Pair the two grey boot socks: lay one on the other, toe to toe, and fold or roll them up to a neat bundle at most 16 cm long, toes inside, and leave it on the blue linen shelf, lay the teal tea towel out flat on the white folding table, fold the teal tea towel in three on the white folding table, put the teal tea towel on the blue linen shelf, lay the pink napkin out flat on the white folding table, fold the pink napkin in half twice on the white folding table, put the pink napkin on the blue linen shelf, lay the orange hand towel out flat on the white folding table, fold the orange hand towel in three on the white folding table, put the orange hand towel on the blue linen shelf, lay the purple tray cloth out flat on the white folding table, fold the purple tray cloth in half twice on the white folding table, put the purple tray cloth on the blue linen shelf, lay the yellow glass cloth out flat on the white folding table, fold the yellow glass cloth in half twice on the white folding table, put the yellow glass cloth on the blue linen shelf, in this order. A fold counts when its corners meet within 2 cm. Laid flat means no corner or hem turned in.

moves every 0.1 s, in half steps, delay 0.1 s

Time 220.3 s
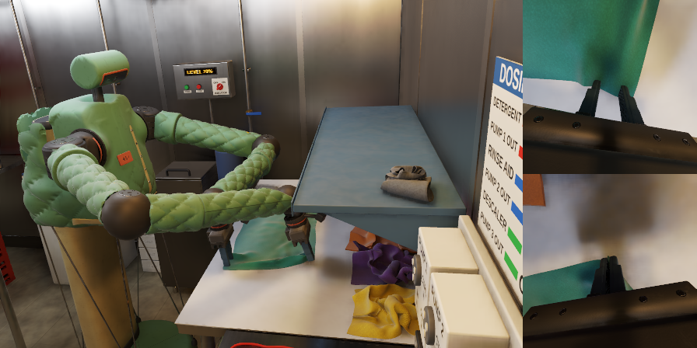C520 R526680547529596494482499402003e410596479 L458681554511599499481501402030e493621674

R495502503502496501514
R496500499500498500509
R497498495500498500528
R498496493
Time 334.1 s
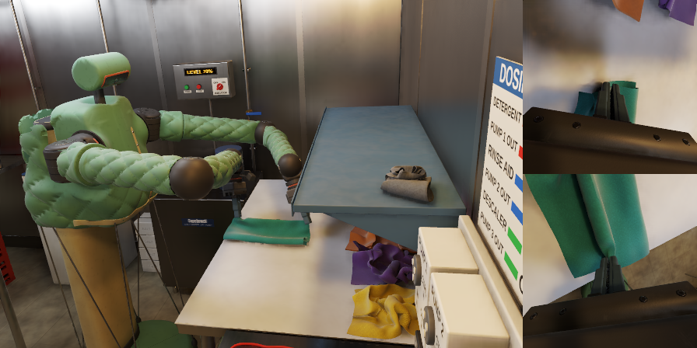C520 R465671614505592461464465413002e444588515 L528670591522587455458468415003e491621739

L497500503
hold
R496498499500500500500
hold
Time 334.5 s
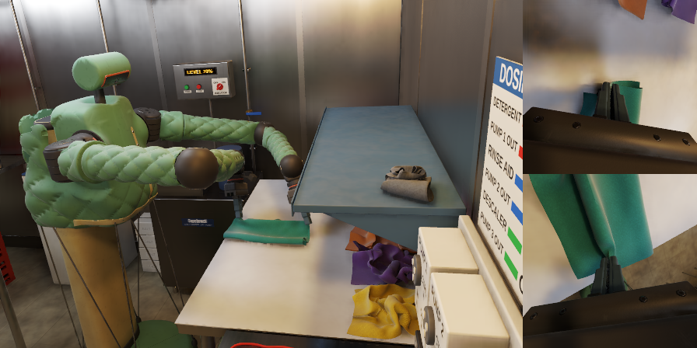C520 R466672615503591459464463414002e445585519 L529671592521586453457465417003e490622741

hold
hold
R497498497 L497498497
R497498495 L495498496
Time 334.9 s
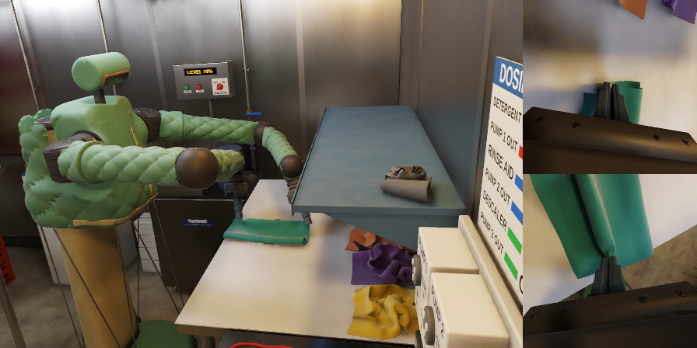C520 R466672616503591459464463415002e446585519 L529672593521586453457465417003e490623742

hold
hold
hold
hold
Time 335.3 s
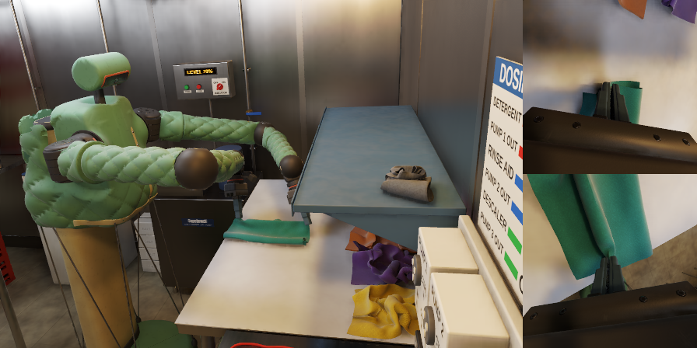C520 R466672615503591459464463414002e445585519 L528672592521586453457465417003e490623741

R497492500 L498494499500502500500
R497486500 L497490497
R497478500500502500500 L495484493500502497500
R497472500500504500500 L494478492500504497500
R497468497498504499500 L492474494
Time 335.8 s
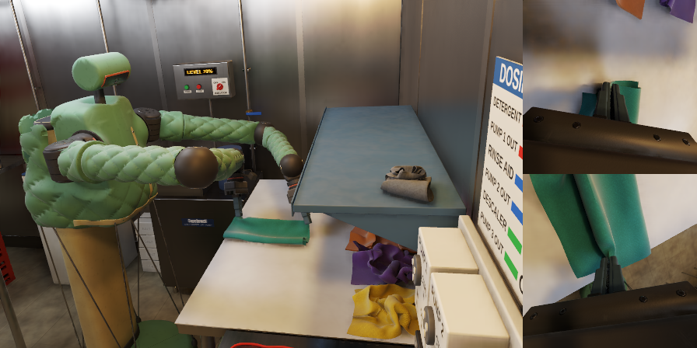C520 R466670615503591459463463415002e445583519 L528670592521586453456465417003e491622741

R497468497 L492474494500504500500
R496468499500504500500 L492474494500504497500
R496468499500504500500 L492474494500504497500
R497474497e497476500 L492480494
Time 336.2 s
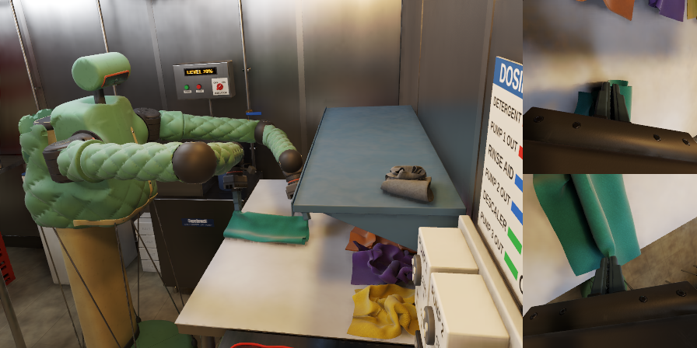C520 R465663615503591459461463416002e445580518 L527665591520585452453465419003e491620740

R496484499500502500500e499468507 L494488495500504500500
R495494503500504500500e502474513 L497496500
R496504507e507484516 L499502504499502502500
R498514512499504502500 L498510506497504503500
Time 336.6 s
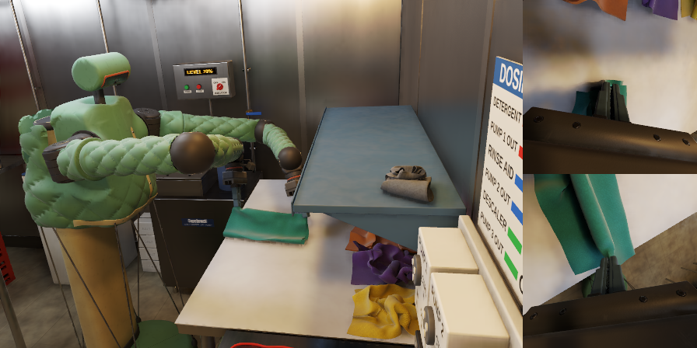C520 R465660615502591458459463417002e444573520 L527663590519585452451466420003e491619740

R501522514497504503500 L497516510
R501530517496502502500 L497522513497504503500
R502530520497502500500 L498522514497504503500
R500528521499502502500 L498522514499504504500
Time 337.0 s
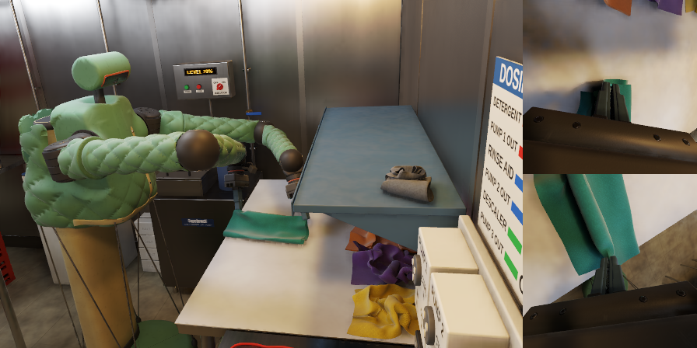C520 R466665619500590457458461418002e448574525 L527667592516585450450463422003e490622743

R500524518497502503500 L498518512
R500516513 L499514507499502502500
R498510509500502500500 L499508504499502502500
R497504503500502500500 L499502502
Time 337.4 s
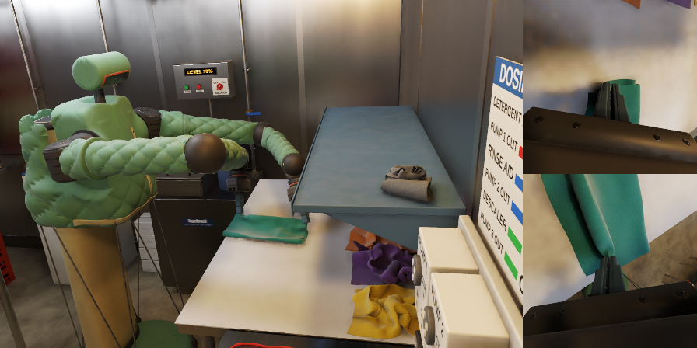C520 R466671623498589455458458420002e451579530 L527672595513585448449461423003e489624746

hold
R496496499
hold
hold
